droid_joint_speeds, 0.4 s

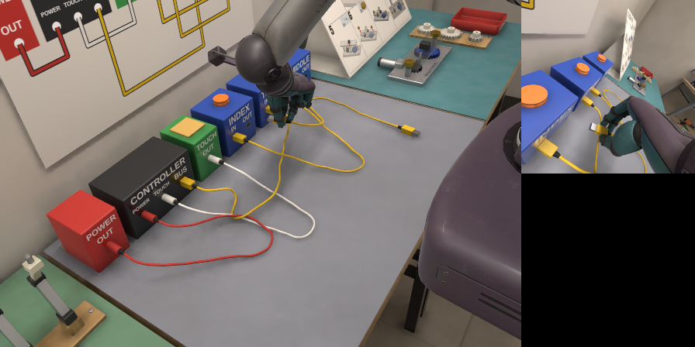R joints 33 67 38 97 74 -66 -32, 564 -148 875, 11 -6 -99, 21 -97 8, 8, tips 15 34 124, 24 58 126, 6 57 125, -10 43 56, -22 42 51. Torso joints 789. Base. Camera 43 451 1394, 55 -54 -64, -75 -66 -8

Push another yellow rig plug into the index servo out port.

[-0.13, 0.21, 0.02, -0.43, 0.29, -0.15, -0.11, 1.00, 0.000, 0.000, 0.000, 0.000, 0.000, 0.000, 0.000, 0.000, 0.000, 0.000, 0.000, 0.000, 0.000, 0.000, 0.000, 0.000, 0.000, 0.000, 0.000]
